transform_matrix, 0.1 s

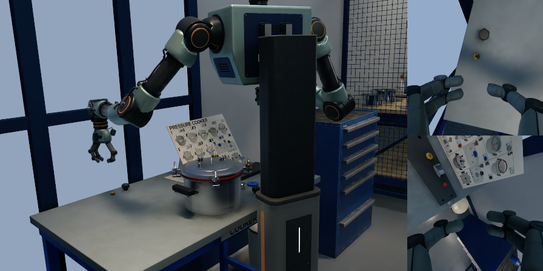R 444 -279 318, 58 1 -81, 81 1 58, 34, tips 0 -26 129, 12 25 131, -12 25 131. L 486 494 152, 0 0 -100, -82 -58 0, 34, tips 0 26 129, 12 -25 130, -12 -25 131. Base. Camera -1031 730 556, 89 -41 -20, -43 -90 -4
right matrix: -0.009 0.815 0.580 0.444 1.000 0.006 0.006 -0.279 0.001 0.580 -0.815 0.318; gripper: 0.034; thumb: 0.000 -0.026 0.129; index: 0.012 0.025 0.131; middle: -0.012 0.025 0.131
left matrix: 0.577 -0.817 -0.003 0.486 -0.817 -0.577 -0.001 0.494 0.000 0.003 -1.000 0.152; gripper: 0.034; thumb: 0.000 0.026 0.129; index: 0.012 -0.025 0.130; middle: -0.012 -0.025 0.131
base: 0.000 0.000 0.000

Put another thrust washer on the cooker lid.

right matrix: -0.009 0.814 0.580 0.442 1.000 0.007 0.006 -0.279 0.001 0.580 -0.814 0.318
left matrix: 0.577 -0.817 -0.001 0.485 -0.817 -0.577 -0.001 0.494 0.000 0.002 -1.000 0.153; index: 0.012 -0.025 0.131; middle: -0.012 -0.026 0.131
